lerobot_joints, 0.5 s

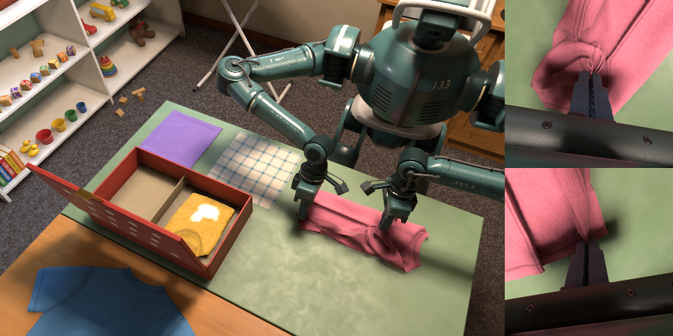R joints 99 47 -108 122 -110 73 -10, 441 -167 29, 33 0 -94, 94 -1 33, 3. L joints 93 25 -93 115 78 -87 13, 406 43 54, 22 -1 -98, -95 -23 -21, 3. Torso joints 284. Base. Camera 993 -67 946, -56 -25 -79, -40 92 -1
{"right_j1.pos": 99.3, "right_j2.pos": 47.0, "right_j3.pos": -107.5, "right_j4.pos": 122.3, "right_j5.pos": -110.1, "right_j6.pos": 73.3, "right_j7.pos": -9.8, "right_grip.pos": 2, "left_j1.pos": 92.6, "left_j2.pos": 25.4, "left_j3.pos": -93.2, "left_j4.pos": 115.2, "left_j5.pos": 78.4, "left_j6.pos": -86.8, "left_j7.pos": 13.5, "left_grip.pos": 2, "t1.pos": 284.3, "forward.pos": 0.0, "left.pos": 0.0, "turn_left.pos": 0.0}

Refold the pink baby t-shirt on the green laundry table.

{"right_j1.pos": 99.3, "right_j2.pos": 47.1, "right_j3.pos": -107.5, "right_j4.pos": 122.3, "right_j5.pos": -110.1, "right_j6.pos": 73.3, "right_j7.pos": -9.8, "right_grip.pos": 0, "left_j1.pos": 91.0, "left_j2.pos": 25.1, "left_j3.pos": -94.9, "left_j4.pos": 118.5, "left_j5.pos": 74.1, "left_j6.pos": -86.3, "left_j7.pos": 18.7, "left_grip.pos": 1, "t1.pos": 284.4, "forward.pos": 0.0, "left.pos": 0.2, "turn_left.pos": 0.0}
